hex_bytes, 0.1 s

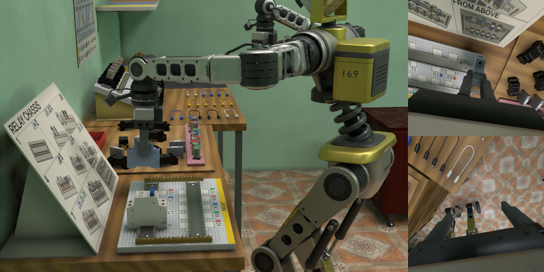R 221 311 2020, 0 100 0, 57 0 82, 110. L -154 415 1296, -5 100 0, -9 0 100, 18. Base. Camera 515, 0 28 96, 100 1 0

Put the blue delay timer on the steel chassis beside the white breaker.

8008008008008008000007DB68C8027FF81481DFFF800800800
